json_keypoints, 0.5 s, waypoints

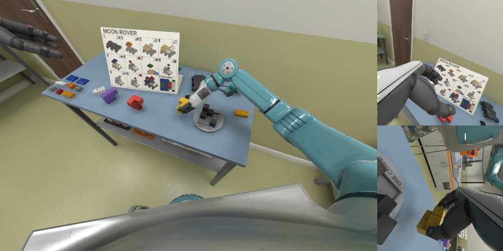R 528 -60 99, 44 48 -76, -73 68 1, 50, tips 16 12 125, 21 77 126, 4 77 126. L 527 274 372, 37 -72 -58, -89 -45 0, 69, tips 15 -5 124, 21 -88 125, 4 -89 126. Base. Camera 139 -11 526, 55 -8 -83, -15 -99 0
{"right": {"points": [475.2, -117.4, 190.9, 553.4, -84.3, 99.2, 502.3, -36.3, 99.7], "thumb": [15.5, 11.6, 124.6], "index": [21.4, 76.6, 125.6], "middle": [4.4, 76.8, 125.8]}, "left": {"points": [483.0, 361.2, 442.3, 487.8, 254.1, 372.5, 566.7, 294.4, 372.4], "thumb": [15.0, -4.8, 124.3], "index": [21.4, -88.1, 125.4], "middle": [4.0, -88.8, 125.8]}, "base": [0.0, 0.0, 0.000]}

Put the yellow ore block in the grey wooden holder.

{"right": {"points": [495.5, -105.0, 247.2, 538.6, -114.8, 132.3, 516.3, -64.4, 132.9], "thumb": [16.2, 29.9, 122.4], "index": [21.1, 66.3, 124.2], "middle": [4.5, 68.7, 124.1]}, "left": {"points": [483.2, 361.3, 442.2, 487.8, 254.2, 372.4, 567.0, 294.6, 372.3], "thumb": [15.1, -4.3, 124.2], "index": [21.3, -88.3, 125.4], "middle": [4.0, -89.3, 125.7]}, "base": [0.1, 0.2, 0.000]}
